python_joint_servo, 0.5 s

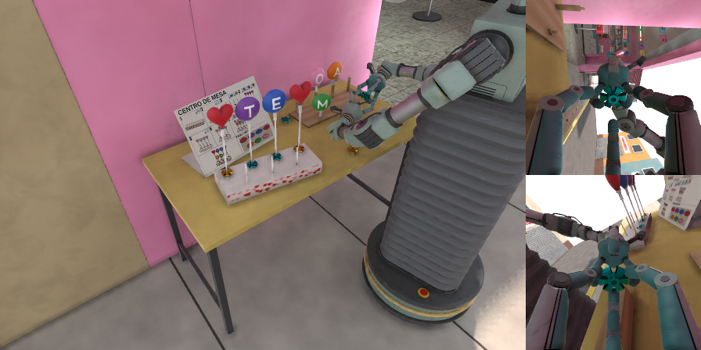R joints 30 18 -14 55 142 -115 90, 491 -102 170, -10 99 -14, 51 -7 -86, 37, tips 0 -25 146, 23 14 146, -23 14 146. L joints 37 17 -71 55 -29 65 -118, 488 -70 166, 10 -99 14, 49 17 86, 63, tips 0 40 147, 34 -20 147, -34 -20 147. Torso joints 494. Base. Camera -137 1276 988, 51 -54 -66, -75 -66 -4
right.servo_j([0.516, 0.319, -0.239, 0.961, 2.485, -2.014, 1.570])
right.gripper.move(0.037)
right.move_thumb(0.000, -0.025, 0.146)
right.move_index(0.023, 0.014, 0.146)
right.move_middle(-0.023, 0.014, 0.146)
left.servo_j([0.652, 0.300, -1.237, 0.956, -0.498, 1.143, -2.067])
left.gripper.move(0.063)
left.move_thumb(0.000, 0.040, 0.147)
left.move_index(0.034, -0.020, 0.147)
left.move_middle(-0.034, -0.020, 0.147)
torso.move(0.494)
base.move(0.000, 0.000, 0.000)

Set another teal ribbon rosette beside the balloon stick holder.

right.gripper.move(0.022)
right.move_thumb(0.000, -0.022, 0.145)
right.move_index(0.018, 0.011, 0.144)
right.move_middle(-0.018, 0.011, 0.145)
left.servo_j([0.659, 0.261, -1.234, 0.946, -0.498, 1.106, -2.050])
left.gripper.move(0.064)
